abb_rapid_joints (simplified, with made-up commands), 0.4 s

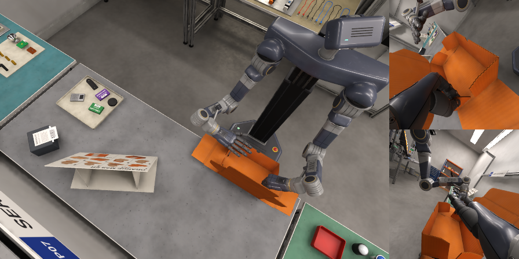R joints 24 35 -10 85 80 -115 -59, 436 -131 146, -14 46 -87, 8 89 46, 35, tips 68 96 78, 26 142 98, 4 150 106, -17 138 105, -38 118 91. L joints 12 32 -12 88 45 -102 -78, 504 121 66, 22 0 -98, -1 100 0, 0, tips 16 -38 123, 21 -50 125, 4 -50 125, -12 -49 121, -28 -49 109. Torso joints 600. Base. Camera 925 -118 1183, -39 -19 -90, -55 84 5
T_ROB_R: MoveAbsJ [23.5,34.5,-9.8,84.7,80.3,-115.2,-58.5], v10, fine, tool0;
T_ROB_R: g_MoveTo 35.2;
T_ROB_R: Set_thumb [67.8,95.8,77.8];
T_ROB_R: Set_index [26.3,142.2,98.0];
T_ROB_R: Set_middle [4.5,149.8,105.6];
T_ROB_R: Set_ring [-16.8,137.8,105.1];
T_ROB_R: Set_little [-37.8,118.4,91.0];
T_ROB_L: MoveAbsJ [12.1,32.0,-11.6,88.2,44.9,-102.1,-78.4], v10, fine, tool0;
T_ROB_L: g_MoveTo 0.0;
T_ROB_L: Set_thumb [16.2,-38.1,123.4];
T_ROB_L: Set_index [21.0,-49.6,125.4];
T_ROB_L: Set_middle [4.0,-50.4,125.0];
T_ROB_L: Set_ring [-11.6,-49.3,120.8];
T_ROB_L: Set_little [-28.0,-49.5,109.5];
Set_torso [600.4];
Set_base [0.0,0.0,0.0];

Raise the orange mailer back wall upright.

T_ROB_R: MoveAbsJ [27.3,32.3,-15.3,83.1,80.4,-112.4,-62.7], v80, fine, tool0;
T_ROB_R: g_MoveTo 30.4;
T_ROB_R: Set_thumb [55.2,103.6,74.8];
T_ROB_R: Set_index [26.8,143.4,96.9];
T_ROB_R: Set_middle [4.3,153.2,101.5];
T_ROB_R: Set_ring [-17.2,144.7,97.3];
T_ROB_R: Set_little [-39.7,123.1,84.9];
T_ROB_L: MoveAbsJ [12.2,31.9,-11.6,87.4,44.7,-101.8,-78.4], v10, fine, tool0;
T_ROB_L: Set_thumb [25.5,-76.0,100.8];
T_ROB_L: Set_index [18.0,-25.8,113.1];
T_ROB_L: Set_middle [4.6,-42.2,120.8];
T_ROB_L: Set_ring [-10.8,-43.3,117.4];
T_ROB_L: Set_little [-28.0,-49.4,109.5];
